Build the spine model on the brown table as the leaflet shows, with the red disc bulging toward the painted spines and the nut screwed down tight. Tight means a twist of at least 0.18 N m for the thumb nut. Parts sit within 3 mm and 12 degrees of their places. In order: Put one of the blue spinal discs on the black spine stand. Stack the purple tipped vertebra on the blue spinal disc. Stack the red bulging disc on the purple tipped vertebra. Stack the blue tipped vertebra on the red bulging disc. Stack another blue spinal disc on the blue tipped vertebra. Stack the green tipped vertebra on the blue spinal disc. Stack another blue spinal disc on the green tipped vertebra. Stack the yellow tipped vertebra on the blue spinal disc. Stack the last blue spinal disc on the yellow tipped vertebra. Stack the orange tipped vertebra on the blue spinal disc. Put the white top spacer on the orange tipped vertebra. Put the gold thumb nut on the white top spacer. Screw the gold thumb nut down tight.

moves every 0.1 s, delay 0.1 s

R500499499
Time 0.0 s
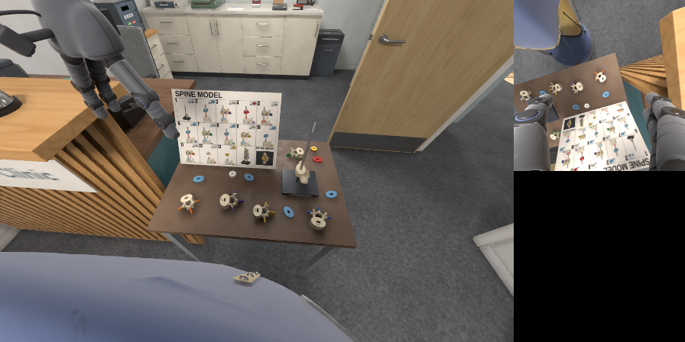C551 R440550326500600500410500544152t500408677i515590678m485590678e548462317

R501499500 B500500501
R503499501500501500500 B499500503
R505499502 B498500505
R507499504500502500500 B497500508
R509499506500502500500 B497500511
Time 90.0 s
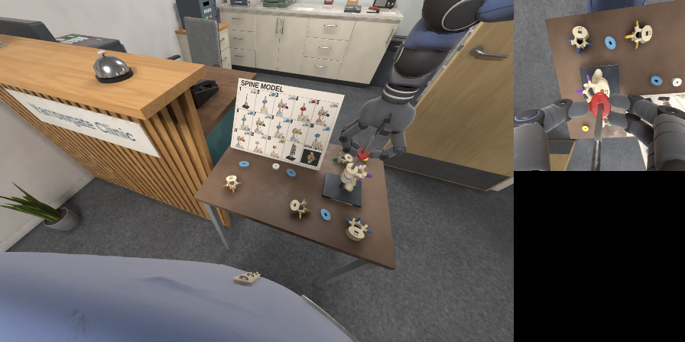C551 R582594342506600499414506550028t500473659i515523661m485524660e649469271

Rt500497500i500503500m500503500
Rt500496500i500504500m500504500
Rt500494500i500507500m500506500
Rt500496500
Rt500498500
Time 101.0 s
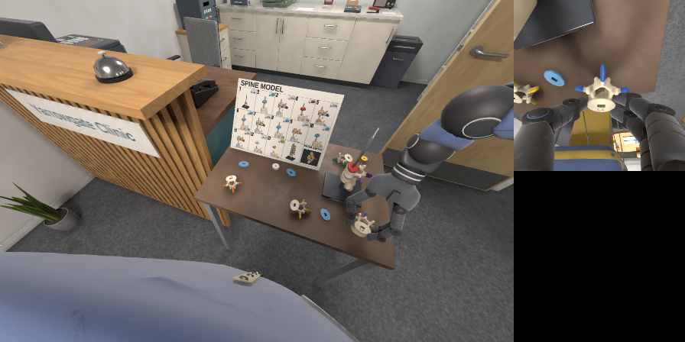C551 R579623299473591468576500435038t500469677i515531678m485530678e676501255

R499465500499509500500e505488473
R500464501500512500500e507492468
R500464501500514500500e508495466
R500465501499515501500e507497466
R499466501499515501500
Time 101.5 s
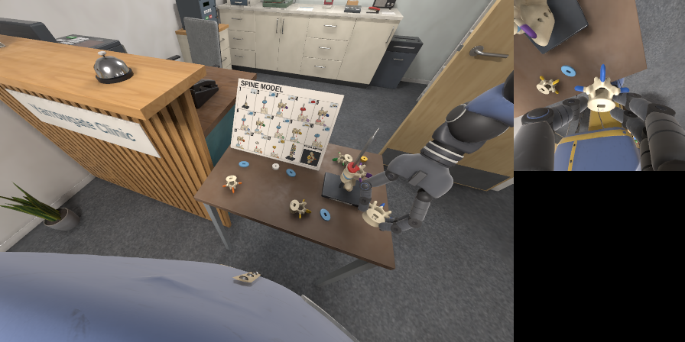C551 R580603300466591475558500419038t500469677i515531678m485530678e679495238

R499468501500516500500
R499470500500516500500
R499470501499516500500e506501471
R499470503499516500500e503498474
R499470504500516500500
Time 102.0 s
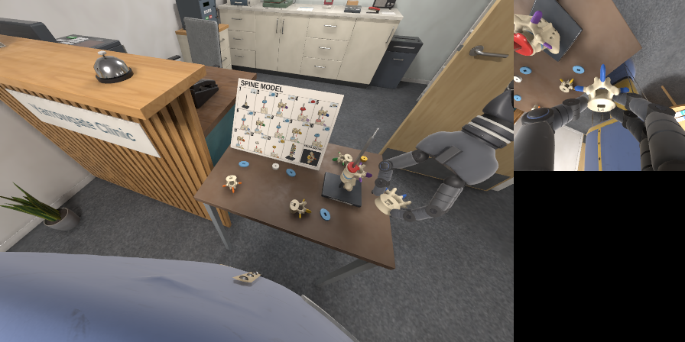C551 R580587301460591487531500405038t500469677i515531678m485530678e681494223

R500471504500516500500
R500470505500516501500
R499468507500515501500e500498480
R499468511500514500500
R498470517500513500500
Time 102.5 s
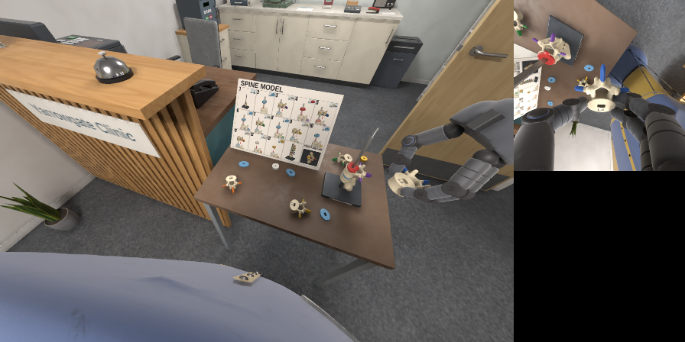C551 R580570305458591499502500400038t500469677i515531678m485530678e681493213

R499473521500513500500
R500476524500512500500
R500480527500512500500e495492507
R500484530500512500500e495491510
R499490531500511500500e495493515
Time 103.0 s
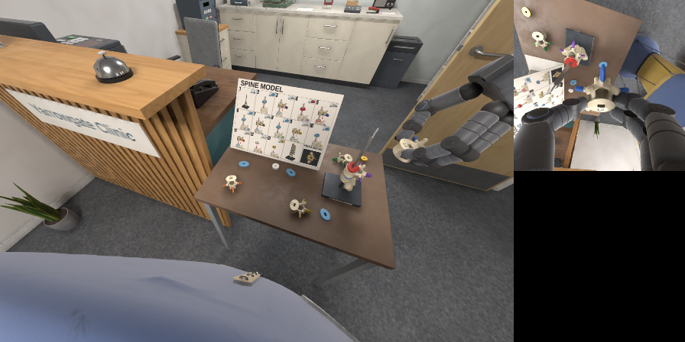C551 R581559319459591509479499402038t500469677i515531678m485530678e678487218

R499497532500510500500e496496518
R500502533500508499500
R500503533500507499500
R500504529501506499500
R499504522501504499500
